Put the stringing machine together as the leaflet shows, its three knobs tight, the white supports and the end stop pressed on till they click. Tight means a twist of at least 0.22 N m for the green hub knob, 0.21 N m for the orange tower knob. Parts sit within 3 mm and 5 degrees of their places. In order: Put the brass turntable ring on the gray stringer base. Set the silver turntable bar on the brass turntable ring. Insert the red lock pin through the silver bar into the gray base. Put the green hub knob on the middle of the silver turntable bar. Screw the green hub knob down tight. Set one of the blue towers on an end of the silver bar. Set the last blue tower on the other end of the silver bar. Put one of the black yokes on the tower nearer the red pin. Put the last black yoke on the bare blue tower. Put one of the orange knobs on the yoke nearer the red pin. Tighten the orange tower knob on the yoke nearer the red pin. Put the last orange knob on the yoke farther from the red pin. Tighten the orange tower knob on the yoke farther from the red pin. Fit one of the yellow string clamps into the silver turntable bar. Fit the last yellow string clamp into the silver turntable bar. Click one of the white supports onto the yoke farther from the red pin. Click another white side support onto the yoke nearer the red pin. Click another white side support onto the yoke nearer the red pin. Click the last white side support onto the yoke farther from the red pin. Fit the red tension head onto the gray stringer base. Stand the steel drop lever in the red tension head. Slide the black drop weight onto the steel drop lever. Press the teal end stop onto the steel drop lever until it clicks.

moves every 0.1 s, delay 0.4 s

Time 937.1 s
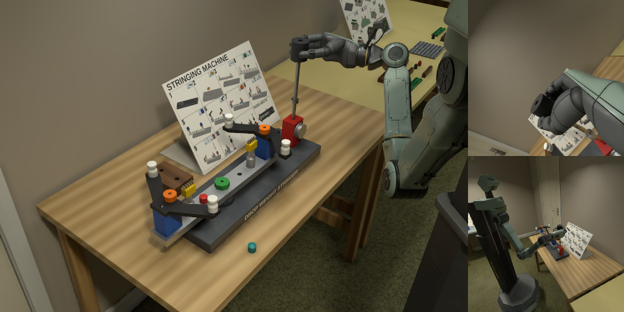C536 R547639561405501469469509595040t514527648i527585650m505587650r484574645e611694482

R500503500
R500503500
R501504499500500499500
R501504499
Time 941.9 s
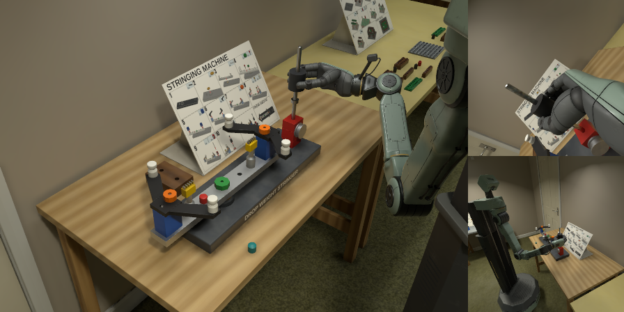C536 R547663561405502469469509595040t514527648i527585650m505587650r484574645e611698471

R500501499
R500500500
R501500500
hold
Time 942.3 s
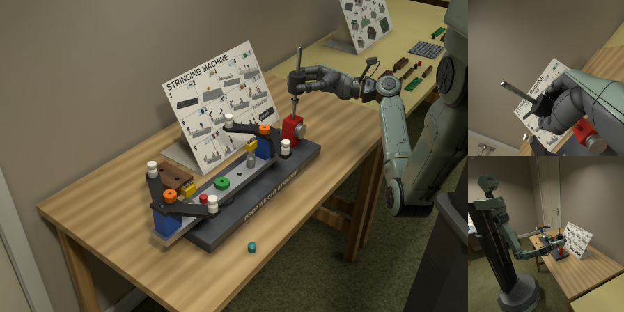C536 R547665560405502469469509595040t514527648i527585650m505587650r484574645e611698470

hold
Rr500503500
Rr501508499
Rr502507499
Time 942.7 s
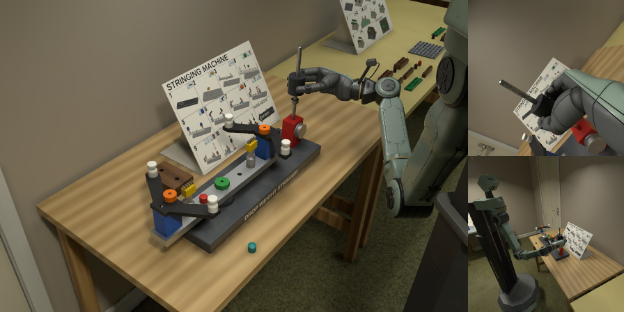C536 R547666561405502469469509595040t514527648i527585650m505587650r484574645e611698469

Rr502507498
Rr502508499
Rr500510500
Rr498514502
hold
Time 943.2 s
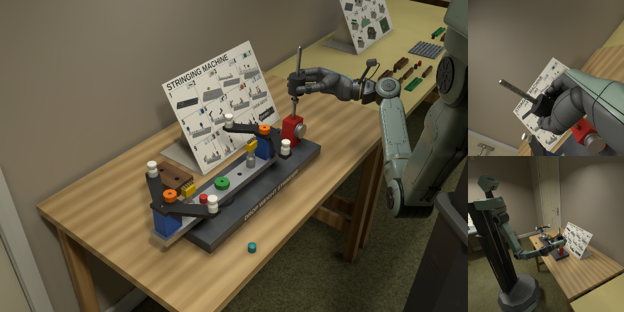C536 R547666560405502469469509595040t514527648i527585650m505587650r485580644e611698469

Rr499497501
hold
hold
R500500499
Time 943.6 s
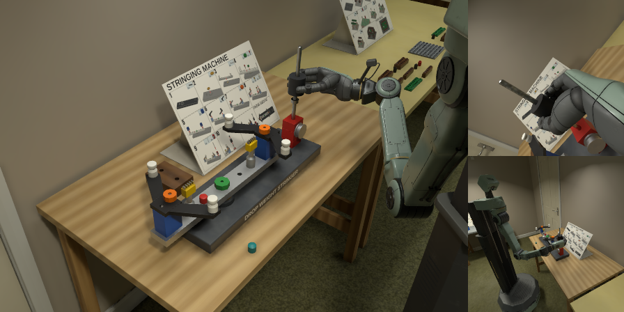C536 R547666560405502469469509595040t514527648i527585650m505587650r485592644e611698469

R500501499
R500502499
R500502500
R501503500
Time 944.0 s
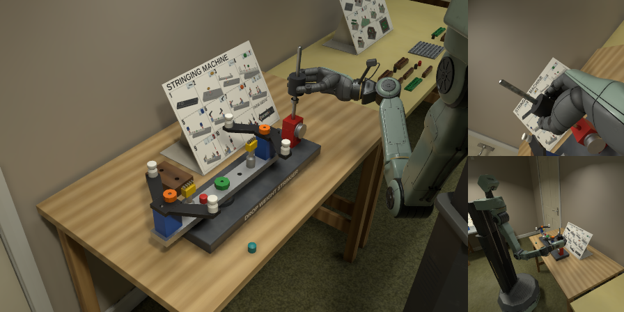C536 R547666560405502469469509595040t514527648i527585650m505587650r484589645e611698469

R501503500
R500503499
R500502499
R500502499
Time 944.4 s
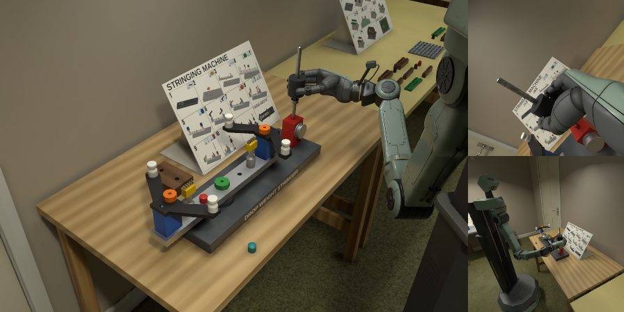C536 R547668560405502469469509595040t514527648i527585650m505587650r484589645e611699469

R500502500
R500502500
hold
R501500499
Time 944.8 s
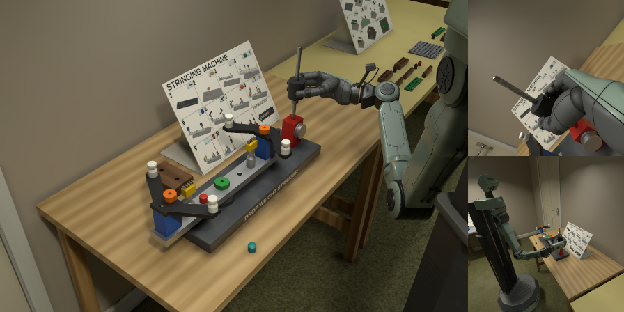C536 R547670560405502469469509595040t514527648i527585650m505587650r484589645e611699468

hold
R500500499
hold
R500500499
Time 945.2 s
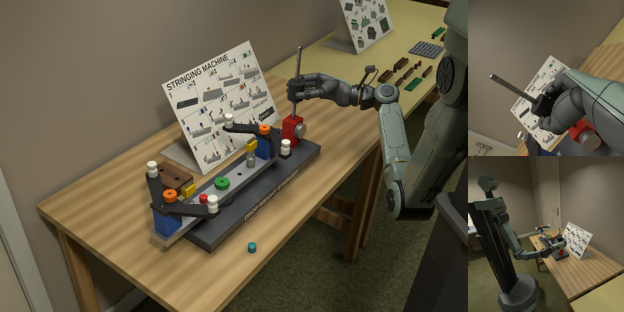C536 R547671561405502469469509595040t514527648i527585650m505587650r484589645e611699468

hold
hold
R500500500
hold
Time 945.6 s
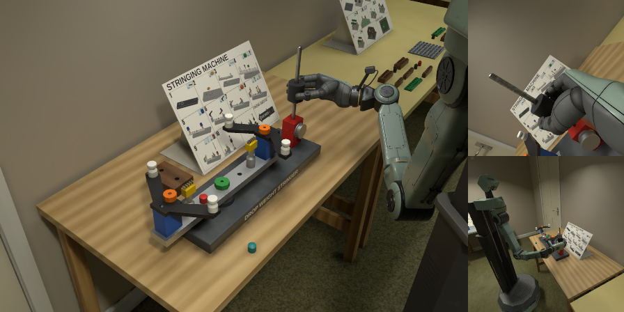C536 R547672560405502469469509595040t514527648i527585650m505587650r484589645e611699468

R500501500
hold
R500498500
R500498499
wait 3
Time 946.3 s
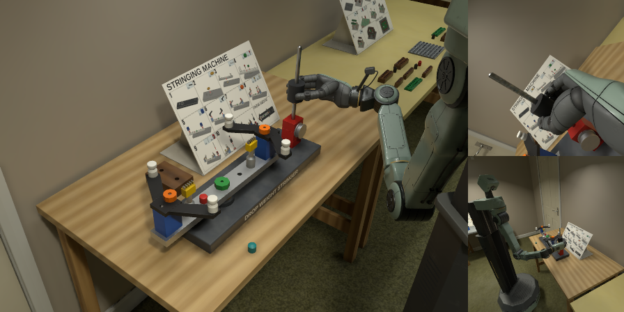C536 R547672560405502469469508595040t515527648i527585650m505587650r484589645e611699468

hold
R500500500t505524494i500484496m500491497
Rt501507499i500495499m500497499
Rt500499500i500501500m500501500
Rr500501500
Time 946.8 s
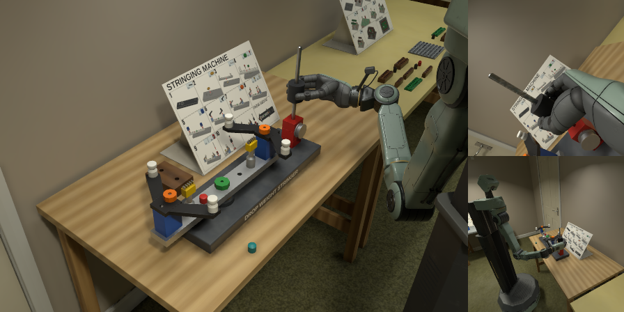C536 R547672560405502469469509595040t514527648i527585650m505587650r484589645e611699467

Ri500501500m500501500r500502500
Rt501500500
Rt500498500i500503500m500503500r500504500
Rt502492500i500507500m500507500r500507500
Rt504489500i500510500m500509500r500509500
Rt504489501i500510500m500510500r500510500
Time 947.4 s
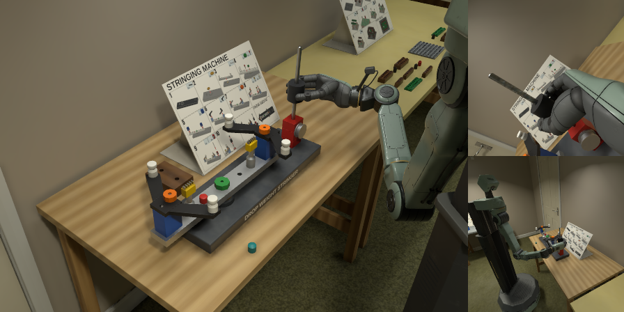C536 R547672560405502469469509595045t514524648i527587650m505590650r484591645e611699468

Rt503491501i500510500m500510500r500510500
Rt502491500i500510500m500510500r500511500
Rt501491500i500510500m500510500r500510500
Rm500506500r500506500
Rm500502500r500501500
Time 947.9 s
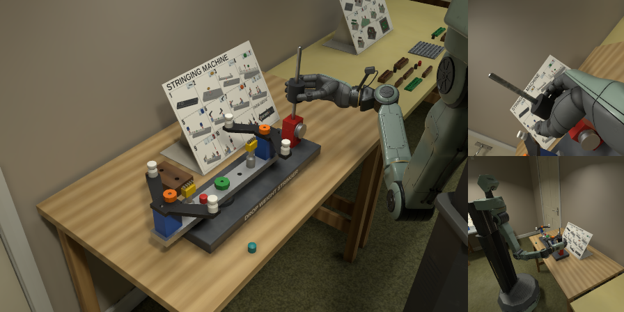C536 R547672560405502469469509595069t518512649i527599650m505601650r484603646e611699468

Rm500499500
Rr500498500
hold
hold
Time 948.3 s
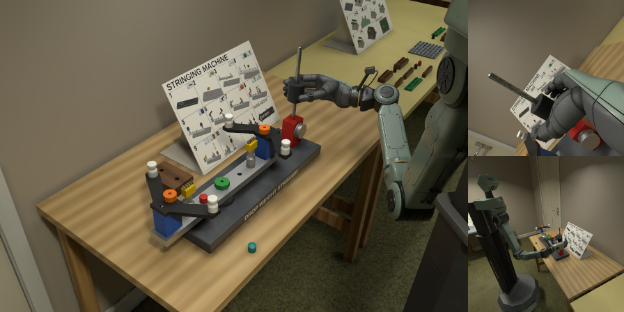C536 R547672560405502469469509595089t519503649i527610650m505612650r484613646e611699468

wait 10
R500501500
hold
hold
hold
R500498500
R500495500e500495500
R500491500e500490500
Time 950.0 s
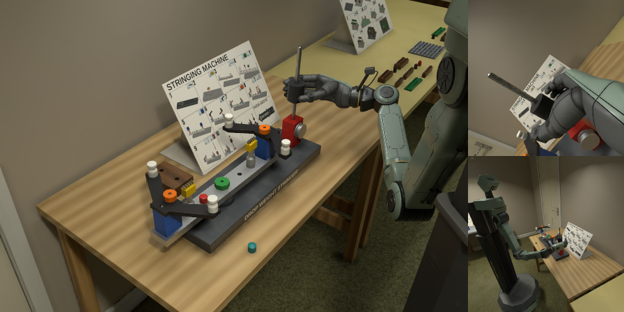C536 R547672560405502469469509595090t519502649i527611650m505611650r484612646e611699467

R500487500e500486500
R500483500e500483500
R500479500e500480500
R500475500e500479501
R500474500e500479502
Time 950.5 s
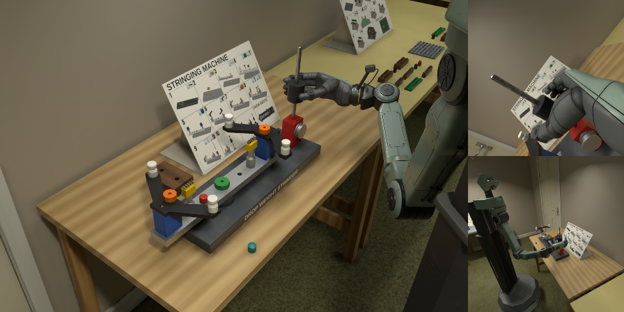C536 R547669560405502469469509595090t519502649i527611650m505611650r484612646e611695468

R500478500e500480501
R500481500e500480500
R500481500e500480500
R500479500e500480500
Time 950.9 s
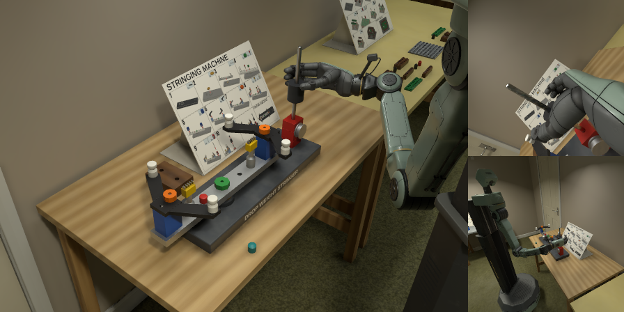C536 R547661560405502469469509595090t519502649i527611650m505611650r484612646e611689468

R500480500e500480500
R500480500e500480500
R500480500e500480500
R500481500e500480500
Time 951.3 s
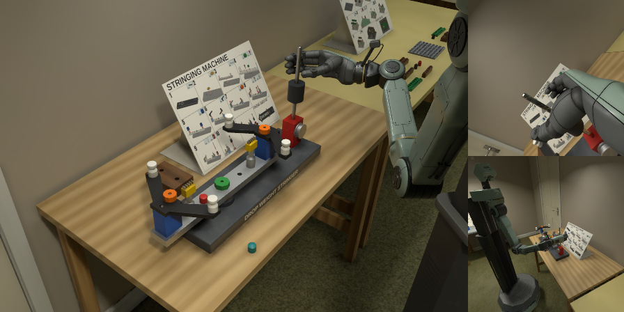C536 R547651560405503468469509595090t519502649i527611650m505611650r484612646e611680468

R500480500e500480500
R500480500e500480500
R500481500e500480500
R500480500e500480500
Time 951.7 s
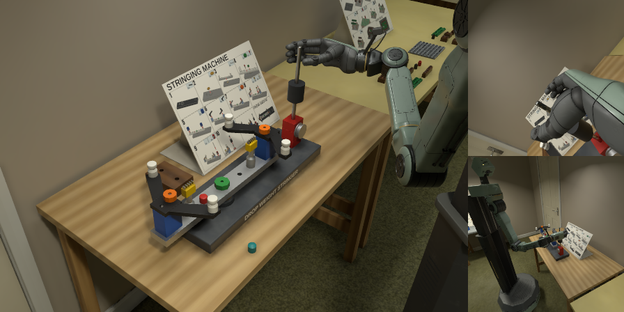C536 R547641560405503469469509595090t519502649i527611650m505611650r484612646e611669468

R500480500e500480500
R500480500e500480500
R500480500e500480500
R500479500e500480500
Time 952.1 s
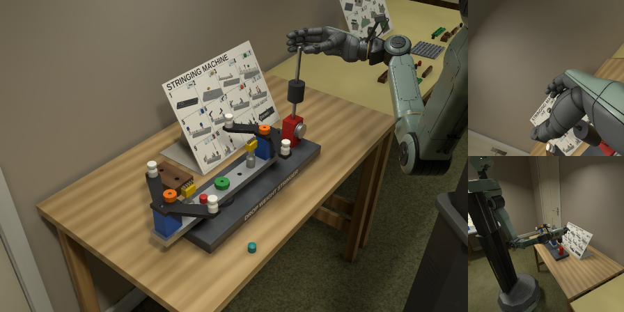C536 R547633560405502469469509595090t519502649i527611650m505611650r484612646e611660468

R500480500e500480500
R500480500e500480500
R500480500e500480500
R500481500e500480499
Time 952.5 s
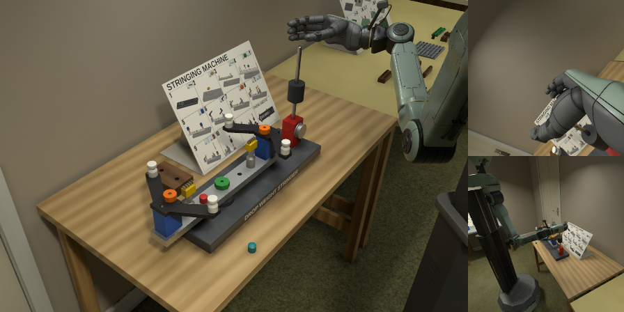C536 R547624560405502469469509595090t519502649i527611650m505611650r484612646e611651468

R500481500e500480499
R500480500e500480500
R500482500e500480499
R500486500e500480498
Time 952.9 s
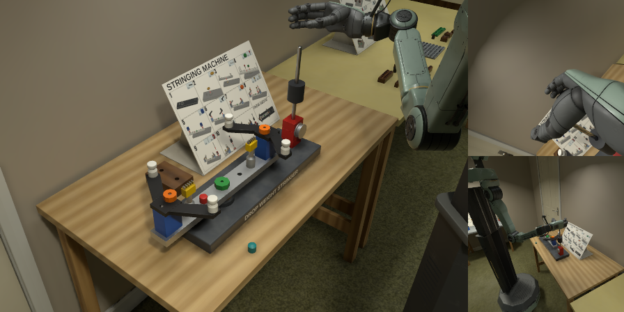C536 R547615560405503469469509595090t519502649i527611650m505611650r484612646e611642468

R500491500e500486498
R500495500
hold
R500499500
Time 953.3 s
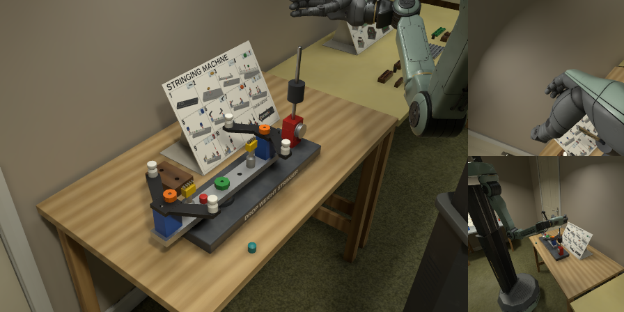C536 R547607560405502469469509595090t519502649i527611650m505611650r484612646e611633468

hold
hold
hold
Rt500498500i499503500m500491498r500497500
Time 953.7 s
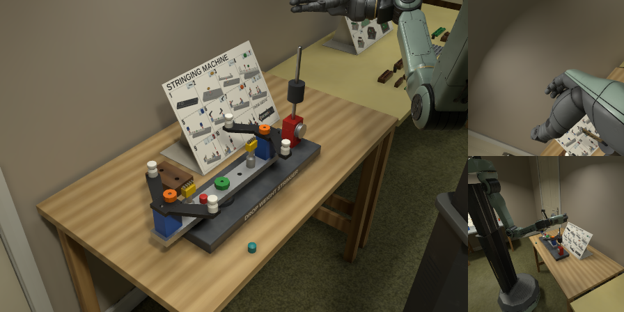C536 R547605560405502469469509595090t519502649i527611650m505611650r484612646e611632468

Rt500493500i496508500m501468488r500475495
Rt500489499i494511499m502452466r500451476
Rt500489499i494509499m502457453r502446449
Rt501492499i497506499m505478458r503467448
Rm501493477
Rm500498490r501498489
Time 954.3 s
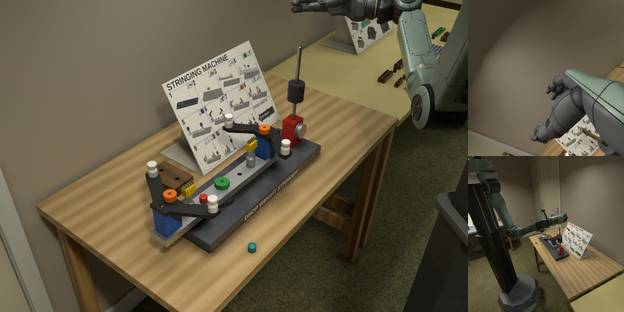C536 R547605560405502469469509595086t519497649i524617650m505586641r484593642e611632468

Rr500500493
R500500499t500502501i500498501r500500494
R498501497500500499500t500505501i500495501m500500499
R496503495500501497500t500509501i500492501
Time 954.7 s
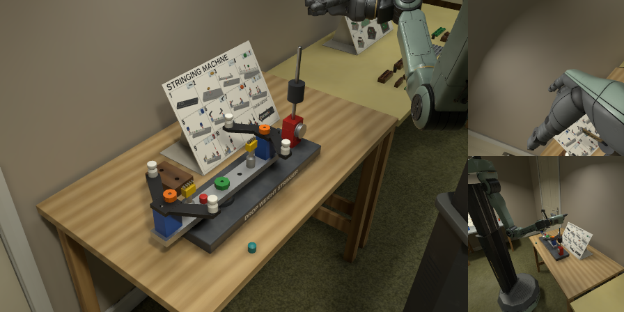C536 R547605560405502469469509595082t520487647i520624649m508553592r486548586e611632468

R493506490501501495500t499511501i499491500
R490508485502502493500t499509501i499490500
R487511480503503491500t500506500i500490500
R484513476503503489500t500504498i500490500
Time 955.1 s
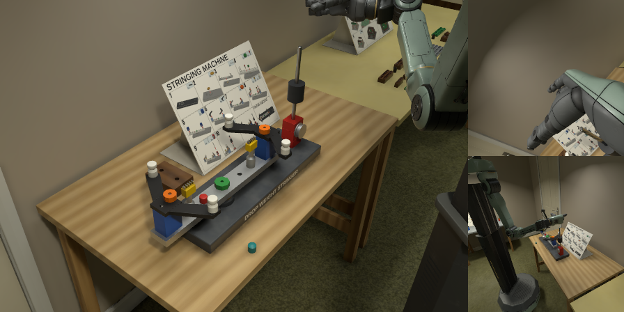C536 R547605560405503469469509595079t520488648i520620650m508552590r487548580e611632467

R482514474503503488500t500503498i500490500
R481515473503503488500t500506500i500490500
R481516473503503487500t500508500i500489500
R481516473504503487500t500510500i500495500
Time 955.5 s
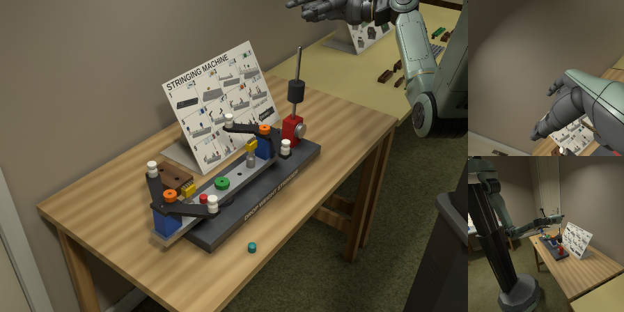C536 R543609554405514472473509596059t519502650i519607650m508552590r487548580e610634460

R481516474504503488500t500511500i500495500
R481516474503503488500t500511500
R482516475503503487500t500501500
R482516475503503487500t500509499i501488498m500500498r500501498
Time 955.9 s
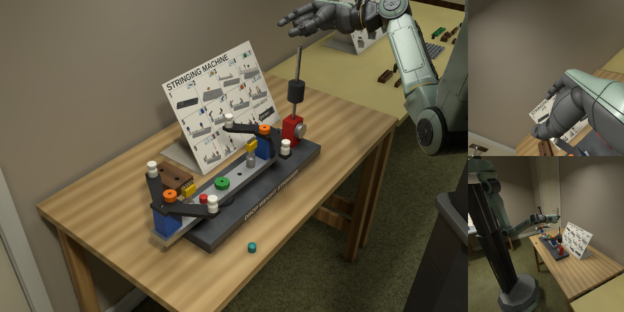C536 R535617542408533478480509597046t520508649i519594650m508552590r487548580e609635449

R482516475503503488500t500501500i500499500m499500500r500501500
R482516474503502488500t500503500m500500501r500500501
R482516474503502488500t500501500
R482516474503503488500
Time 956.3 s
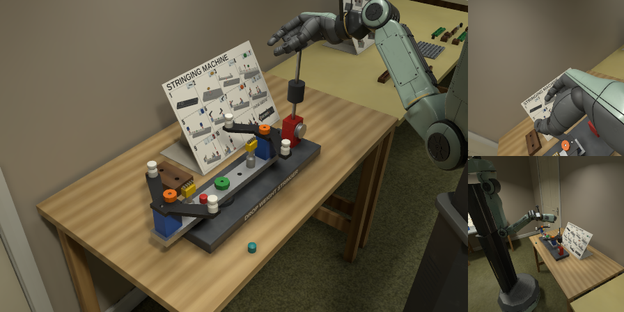C536 R526626530417553485487507599033t519519649i520589650m508552589r487548580e612635438

R484517474503503488500
R486518474503502488500
R488521473502501488500
R490524473501501489500
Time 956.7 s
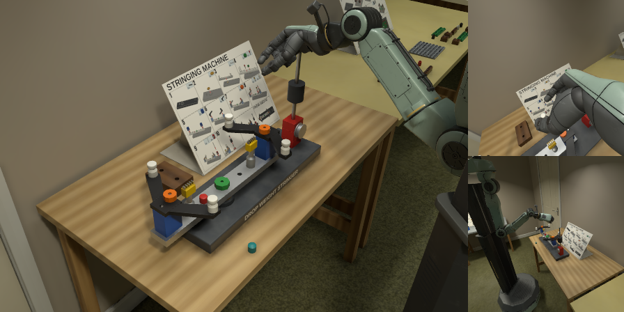C536 R519633520426567491491504600028t519523649i520588650m508552590r487548580e615635435

R493526474501500489500
R495527474500499489500
R496528474500499490500
R496529474500500490500
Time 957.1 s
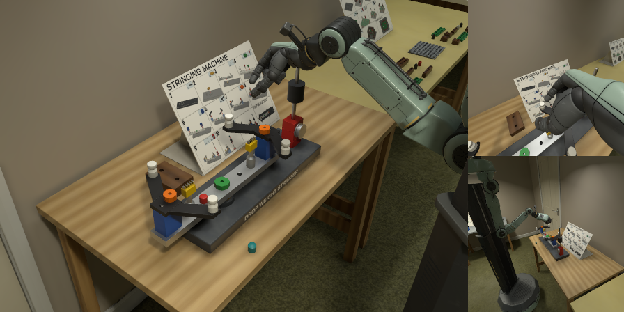C536 R513642508439579497496501600027t520524648i520588650m508552590r487548580e618635437

R497529474500500490500
R497529474500499490500
R497530473499499491500
R498530473499499492500
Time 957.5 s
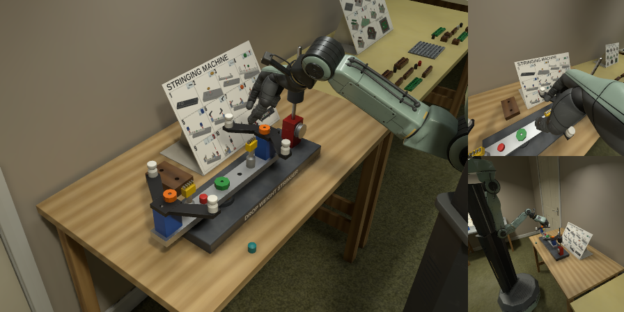C536 R511654497452588498496500600027t520524648i520588650m508552590r487548580e619635438

R500530474500498494500
R501530474500498495500
R502530474499498497500
R501529474499498498500
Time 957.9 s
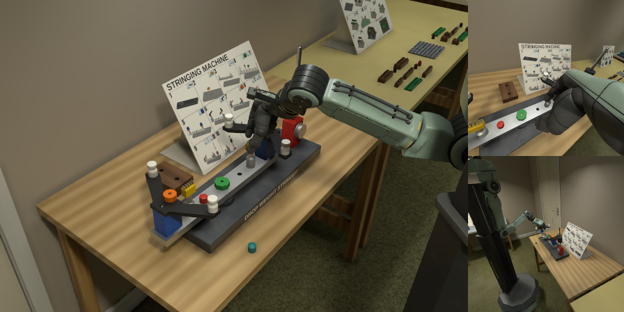C536 R510669484467594499496500600027t520524648i520588650m508552590r487548580e617635441

R501529473499498497500
R501529473500498497500
R501530475500498498500
R501530477499498498500
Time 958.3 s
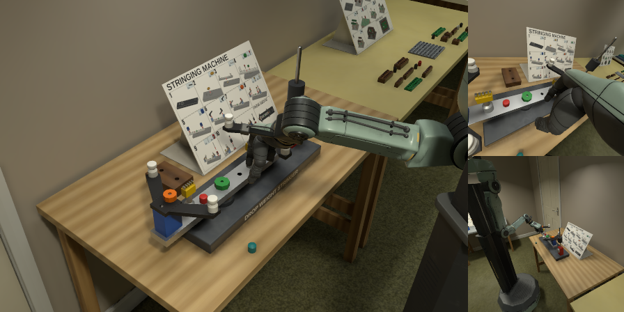C536 R511681474473596499494500600027t520524648i520588650m508552590r487548580e618635441

R502530480499498498500
R503530483
R502528488499499499500
R500523493
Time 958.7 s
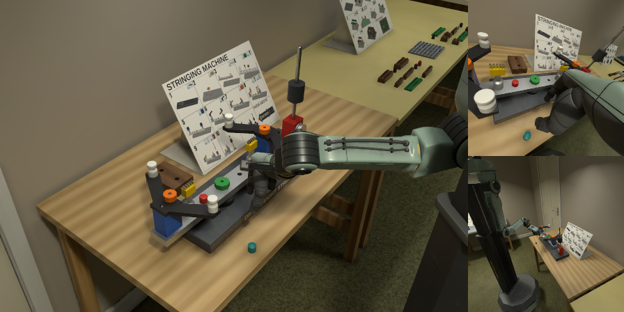C536 R512694462477597499492499600027t520524648i520588650m508552590r487548580e617635442

R499516497
R500510498
hold
hold
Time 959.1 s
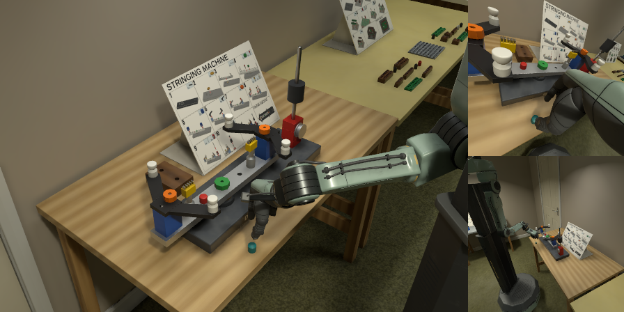C536 R513707454479598498490500599027t520524648i520588650m508552590r487548580e615635442

hold
hold
R500502500t500502500i500497500
R500503500t500505500i500496500
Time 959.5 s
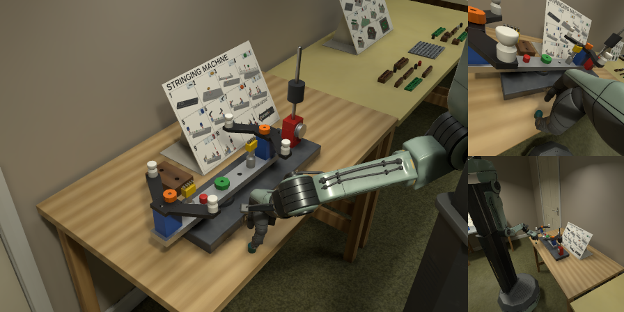C536 R512712453479598497490500599027t520524648i520588650m508552590r487548580e613635442

R500504500t501508499i501491498m500500499r500500499
R500506500t500500501i500498500m499500500r500500499
R500509500t500499500r500500499
R500511500t500508499i501492499m500500498r500500499
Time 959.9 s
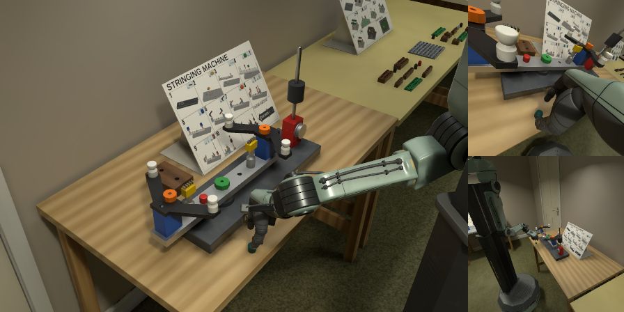C536 R512713453479598497489501599025t520525648i520587650m508552590r487548580e613635442

R500511501t500501500i499500500m501500500r500500501
R501511501m500500501r500500501
R501510500i499505501
R500508500i500502500
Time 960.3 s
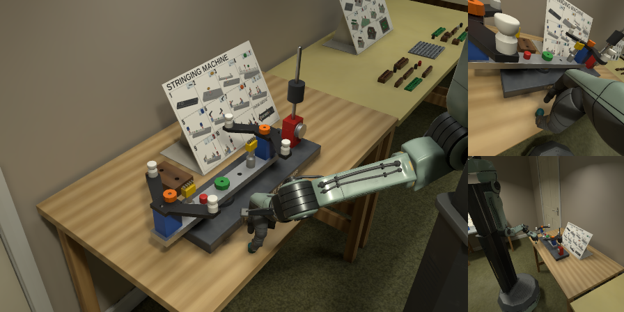C536 R512716453479598497489500599021t520528649i520583650m507552589r487548579e613635442

R500505500
R500503500
hold
hold
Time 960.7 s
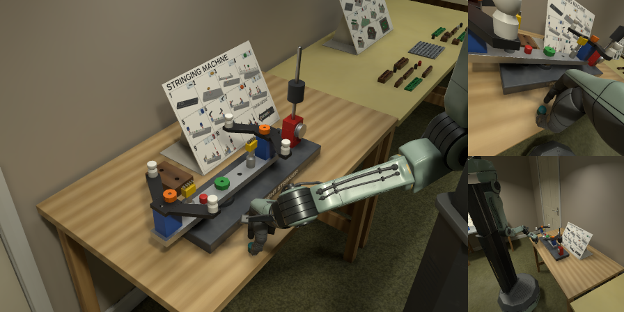C536 R513721454479598497489500599020t520529649i520583650m508552590r487548580e611635442

hold
R500501500
R500502500
R500502499
R501503499
R501503500
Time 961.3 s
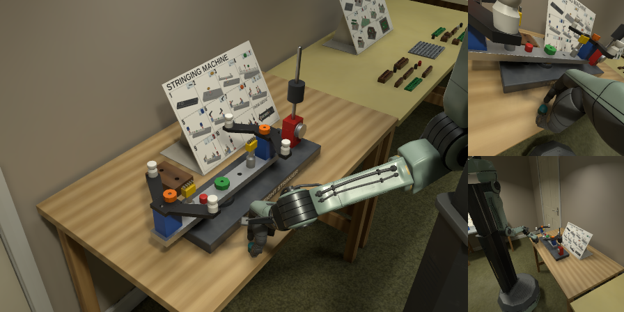C536 R513722454479598497489501599020t520529649i520583650m508552590r487548580e610635442

R500502501
R500502501
R500501500
hold
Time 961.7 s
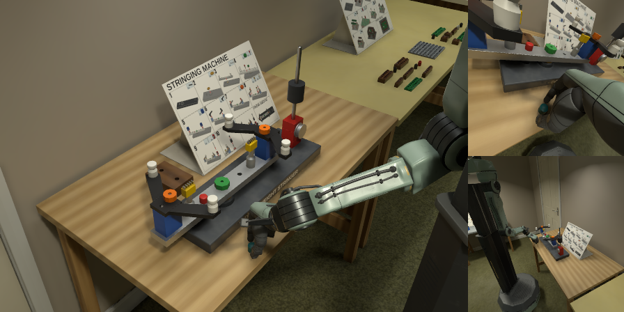C536 R513723453479598497490501599020t520529649i520583650m508552590r487548580e610635441

hold
hold
hold
hold
